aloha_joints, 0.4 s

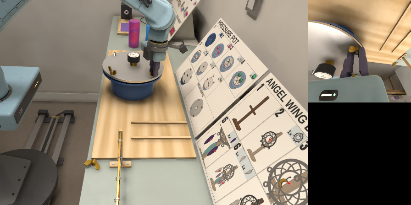R joints 1 42 -3 78 -18 71 133, 659 -23 134, 0 0 -100, 41 -91 0, 14. Torso joints 447. Base. Camera 565 -737 549, 11 79 -60, 99 -8 8
[0.010, 0.732, -0.048, 1.364, -0.307, 1.232, 2.319, 0.19, 0.447, 0.000, 0.000, 0.000]

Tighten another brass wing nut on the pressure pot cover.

[-0.038, 0.729, -0.134, 1.372, -0.236, 1.233, 2.577, 0.00, 0.448, 0.000, 0.000, 0.000]
